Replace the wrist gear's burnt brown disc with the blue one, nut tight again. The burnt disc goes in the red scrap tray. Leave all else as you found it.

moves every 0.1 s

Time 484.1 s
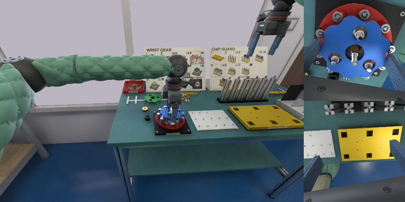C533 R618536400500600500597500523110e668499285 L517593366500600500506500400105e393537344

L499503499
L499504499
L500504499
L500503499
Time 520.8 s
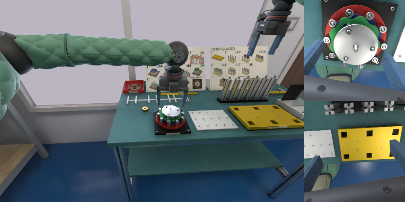C533 R618535400500600500597500523110e668499285 L516580368500600500600500497097e393519340

L476489517500485500500
L472498519500482500500
L472502520500481500460e485502495
L472505520500481500460e486502495
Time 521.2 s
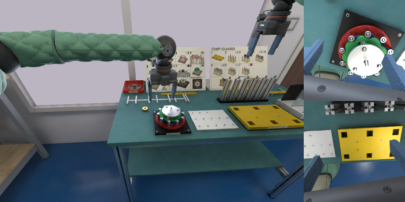C533 R618535400500600500597500523110e668499285 L505579376500600499598500522097e385518336

L473505519500482500460
L474509518500483500471
L473514519500482500500
L473522519501483500500
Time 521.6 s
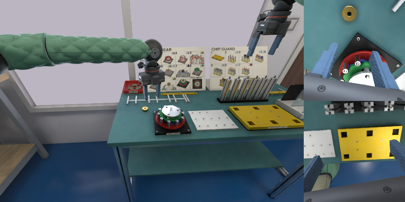C533 R619535400500600500597500523110e668499285 L494583385500600499588501547046e378520334

L475530518501484500500e491517501
L483533511500489500500e496517503
L490532506500493500500
L496523502
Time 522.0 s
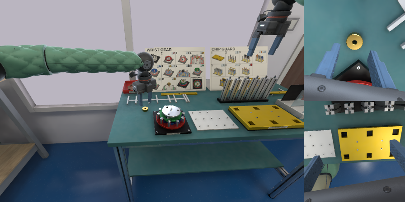C533 R619535400500600500597500523110e668499285 L486597390500600499579501562046e374526333

L498515500
L499506499
hold
hold
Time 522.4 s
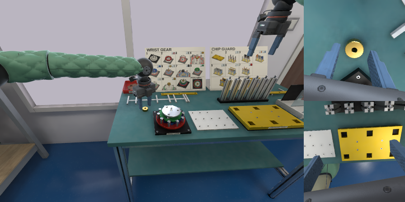C533 R619535400500600500597500523110e668499285 L486602391500600499578500562046e374529334

hold
L500500499
L500503498
L499504498
L499504499
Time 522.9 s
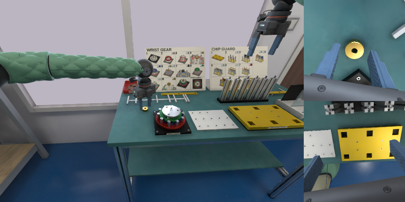C533 R619535400500600500597500523110e668499285 L486603391500600499578500562046e374530334

L499504499
L500505499
L500504499
L499504499
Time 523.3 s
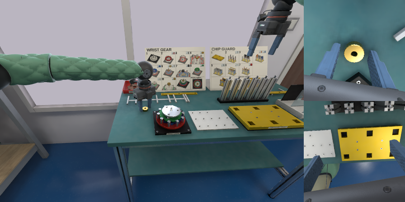C533 R619535400500600500597500523110e668499285 L486606391500600499578500562046e374531335

hold
hold
L500498499500500500473
hold
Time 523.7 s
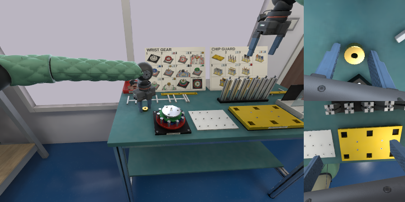C533 R619535400500600500597500523110e668499285 L486606391500600499578500562046e374532335

hold
hold
hold
hold
L499490499
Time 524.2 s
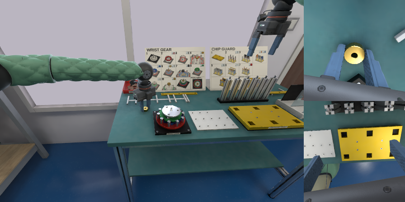C533 R619535400500600500597500523110e668499285 L486606391500600499578501562031e374532335

L499479498e504491500
L502464497501498500500e504483498
L506453494500496500500e507479498
L514452488500491500500e513477500
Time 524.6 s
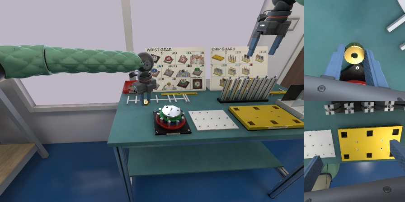C533 R619535400500600500597500523110e668499284 L487593390500600500576500565031e375524333

L522462481500485500500e518478502
L527473477500482500500e522482504
L529483477500481500500e524486506
L528490477500481500500e523489506
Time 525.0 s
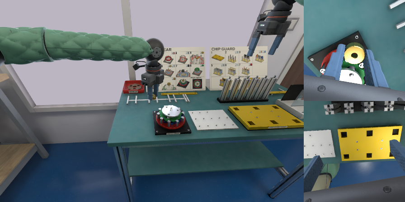C533 R619535400500600500597500523110e668499285 L498581381500600500558500581031e381514333

L528491476500481499500e524488506
L528494476500481499500
L528496477500481500500
L525500479500483500500
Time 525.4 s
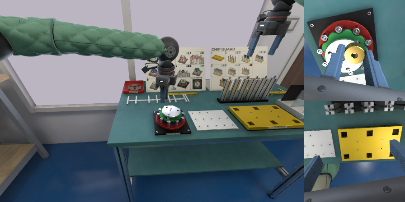C533 R619536400500600500597500523110e668499285 L511579372500600500532500595031e391508335

L521503482500486499500
L513507488500491499500
L507508493500495500500
L502505497
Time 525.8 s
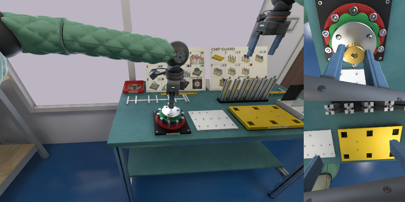C533 R618536400500600500597500523110e668499285 L517582366500600500518500598031e396507336

hold
L499498499
hold
hold
L499500499
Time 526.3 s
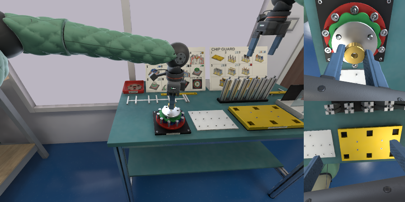C533 R618536400500600500597500523110e668499285 L517583366500600500517500598031e396507336

L499502499
L500503499
L500503499
L499503499e505504503
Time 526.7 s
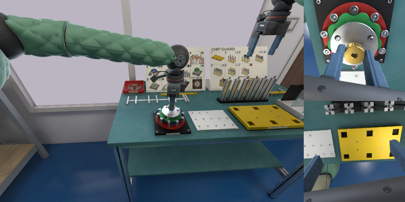C533 R618536400500600500597500523110e668499285 L518585367500600500517500598031e396508336

L499503499e504503502
L499503499
L499502499
L499502498
